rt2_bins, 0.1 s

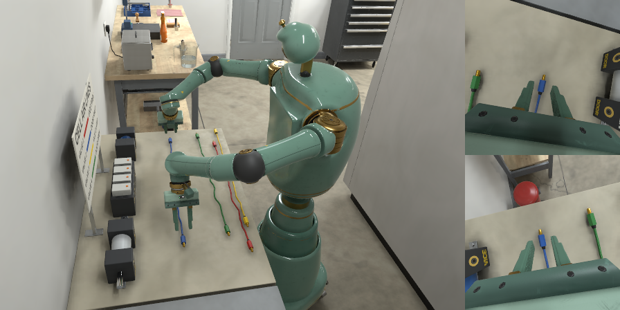R 517 -366 931, -2 -42 -91, -100 0 2, 34. L 519 261 930, -1 42 -91, 100 2 0, 34. Base. Camera 588 1164 1843, -20 -80 -57, -98 20 5

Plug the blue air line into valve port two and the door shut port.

0 128 128 127 127 127 127 176 128 128 128 128 128 128 176 128 128 128
